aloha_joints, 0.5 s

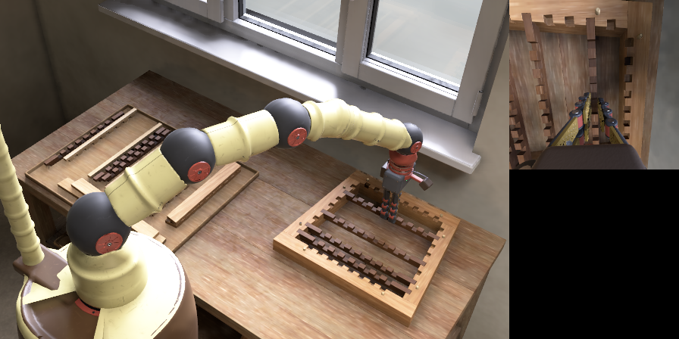R joints 25 64 16 43 0 57 -114, 759 -345 52, 0 0 -100, 100 -3 0, 13. Torso joints 259. Base. Camera -485 -761 1388, 59 43 -68, 58 -81 0
[0.445, 1.122, 0.279, 0.743, 0.005, 0.988, -1.992, 0.10, 0.259, 0.000, 0.000, 0.000]

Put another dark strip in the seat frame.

[0.444, 1.126, 0.278, 0.741, 0.004, 0.991, -1.991, 0.21, 0.259, 0.000, 0.000, 0.000]
